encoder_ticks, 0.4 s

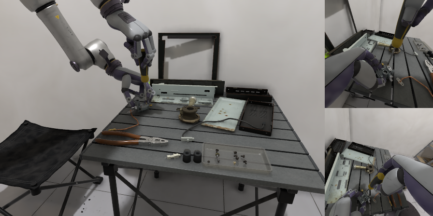R joints -26 85 50 122 -72 -34, 586 17 178, 23 7 -97, 8 -100 -5, 14, tips 14 36 136, 24 69 138, 5 63 137, -11 28 71. L joints 17 95 61 -112 -35 83, 602 62 23, -30 -55 -78, -88 48 1, 30, tips 18 -29 136, 24 -74 137, 6 -78 137, -11 -28 70. Camera 145 -487 320, 66 63 -40, 69 -72 -1
1755,3018,2612,3432,1227,1664,14,14,36,136,24,69,138,5,63,137,-11,28,71,2241,3125,2747,775,1653,2996,30,18,-29,136,24,-74,137,6,-78,137,-11,-28,70

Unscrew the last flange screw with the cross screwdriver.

1759,2901,2944,3041,1538,1618,0,17,55,130,23,51,131,5,61,137,-11,28,71,2243,3132,2743,777,1654,2991,15,13,-47,131,25,-69,136,4,-62,131,-11,-28,71
